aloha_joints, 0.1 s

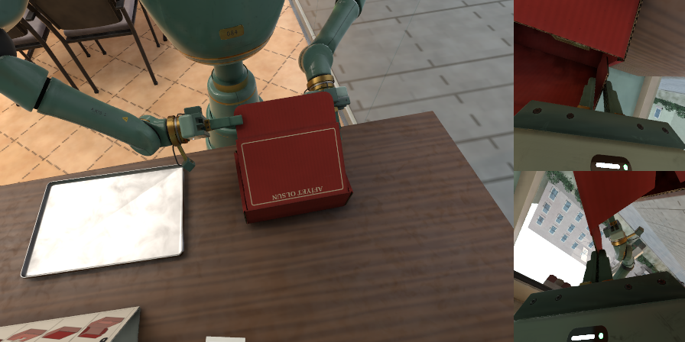R joints 65 40 -128 94 -117 -57 144, 338 -51 1008, 14 99 0, -57 8 -82, 2. L joints -2 34 -47 108 -32 -50 97, 407 173 928, 90 -11 -42, 9 99 -7, 16. Torso joints 487. Base. Camera 750 -112 1482, -49 11 -86, 31 95 -5
[-0.039, 0.600, -0.824, 1.881, -0.567, -0.874, 1.685, 0.15, 1.140, 0.698, -2.235, 1.633, -2.034, -0.998, 2.511, 0.02, 0.487, 0.000, 0.000, 0.000]

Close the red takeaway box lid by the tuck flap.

[-0.052, 0.603, -0.823, 1.897, -0.569, -0.882, 1.684, 0.15, 1.142, 0.695, -2.238, 1.629, -2.038, -1.004, 2.522, 0.03, 0.487, 0.000, 0.000, 0.000]
